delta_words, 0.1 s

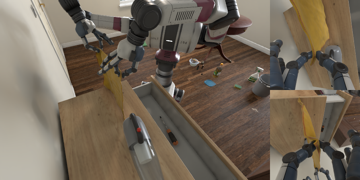R -190 369 637, 44 85 -28, 81 -24 54, 0, tips 0 -3 143, 23 78 145, 0 9 150, -23 77 145. L -53 351 423, -36 93 -1, 93 36 6, 0, tips 0 9 146, 23 -78 145, 0 -6 148, -23 -83 144. Camera 826, 0 73 69, 100 0 0

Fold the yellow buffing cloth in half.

R right 13 down 12 away 7 tipnear 1 ccw 1 tipright 3t500523485i500501500m500453465r500501500 L right 14 down 11 away 7 tipaway 1 ccw 1 tipright 2t500470481i500500500m500542468r500495496
